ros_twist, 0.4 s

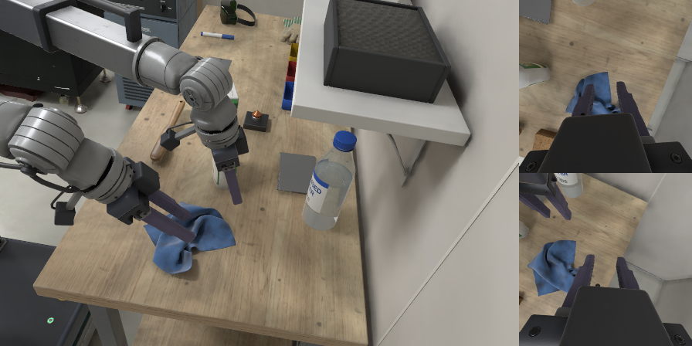R 727 -217 223, 59 24 -77, 38 -92 0, 32. L 786 -80 176, 23 9 -97, 38 -93 0, 32. Camera 837 -596 714, -1 73 -68, 99 12 12

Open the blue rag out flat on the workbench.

right_twist: {linear: {x: -0.001, y: -0.001, z: -0.101}, angular: {x: 0.00, y: 0.01, z: 0.00}}
right_gripper: {position: 0.032}
left_twist: {linear: {x: -0.001, y: -0.001, z: -0.100}, angular: {x: 0.00, y: 0.01, z: 0.00}}
left_gripper: {position: 0.032}
